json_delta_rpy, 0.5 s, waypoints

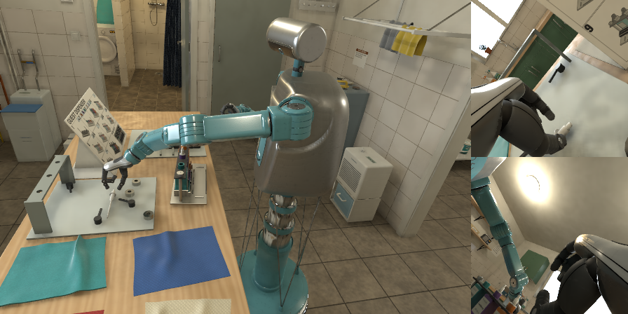R 332 -189 204, 40 84 -37, 16 33 93, 22, tips 17 21 106, 17 72 108, 6 44 74. L 676 224 50, 10 19 -98, -93 -32 -16, 15, tips 15 -25 124, 15 -68 125, 7 -44 74. Base. Camera 143 1079 740, 7 -87 -49, -99 -13 8

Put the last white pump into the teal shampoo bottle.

{"right": {"thumb": {"thumb_x": -0.1, "thumb_y": -0.1, "thumb_z": 0.0}, "index": {"index_x": 0.0, "index_y": 0.1, "index_z": -0.1}, "middle": {"middle_x": 0.0, "middle_y": 0.0, "middle_z": 0.1}}, "left": {"position": {"x": 3.0, "y": 4.9, "z": -19.9}, "rotation": {"roll": -0.3, "pitch": -0.3, "yaw": 0.0}, "grip": 0.08, "thumb": {"thumb_x": 0.6, "thumb_y": -6.1, "thumb_z": -1.2}, "index": {"index_x": 0.5, "index_y": 6.2, "index_z": -1.2}, "middle": {"middle_x": -0.6, "middle_y": 0.0, "middle_z": -1.2}}, "base": {"forward": 0.1, "left": 0.1, "turn_left": 0.0}}
